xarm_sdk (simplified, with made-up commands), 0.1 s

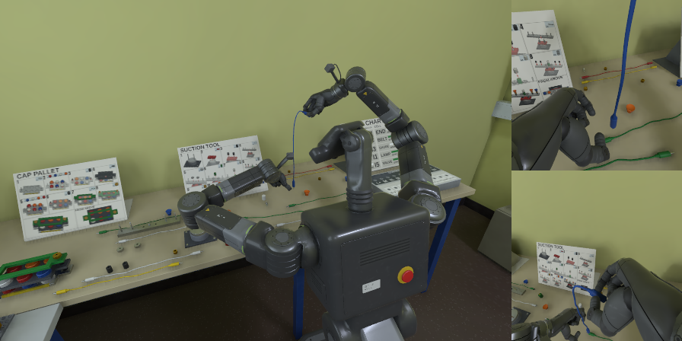R 530 -63 1213, 0 64 -77, 100 -1 0, 1, tips 18 35 106, 19 57 108, 6 45 62, -10 43 56, -22 42 51. L 530 18 906, -1 -56 -83, -100 1 0, 19, tips 17 -23 106, 17 -71 107, 6 -44 74, -10 -40 66, -21 -39 60. Base. Camera -374 396 1496, 86 -22 -46, -28 -96 -6
right.set_servo_cartesian([530.4, -63.2, 1212.6, -179.9, -40.0, 89.5])
right.set_gripper_position(11)
right.move_thumb(18.3, 34.6, 106.3)
right.move_index(18.7, 56.6, 107.8)
right.move_middle(6.3, 45.2, 62.2)
right.move_ring(-9.9, 42.9, 55.8)
right.move_little(-21.7, 41.6, 51.2)
left.set_servo_cartesian([529.9, 17.9, 905.7, -179.9, -34.2, -90.7])
left.set_gripper_position(168)
left.move_thumb(16.8, -23.3, 106.1)
left.move_index(16.8, -70.7, 107.4)
left.move_middle(6.2, -43.8, 74.3)
left.move_ring(-10.0, -40.4, 66.4)
left.move_little(-21.4, -39.0, 60.1)
base.move(0.0, 0.0, 0.0)

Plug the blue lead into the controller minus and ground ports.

right.set_servo_cartesian([530.5, -63.0, 1212.7, -179.9, -40.0, 89.5])
right.set_gripper_position(0)
right.move_thumb(19.2, 39.7, 104.1)
right.move_index(19.5, 51.9, 105.5)
right.move_middle(6.3, 44.8, 62.4)
right.move_ring(-10.1, 42.7, 55.7)
right.move_little(-21.2, 41.2, 51.6)
left.set_servo_cartesian([529.3, 16.1, 905.6, -180.3, -34.1, -90.5])
left.set_gripper_position(167)
left.move_thumb(17.0, -22.8, 106.1)
left.move_index(17.3, -70.2, 107.1)
left.move_middle(6.2, -43.8, 73.7)
left.move_little(-21.1, -39.0, 60.2)
base.move(0.0, 0.2, 0.0)
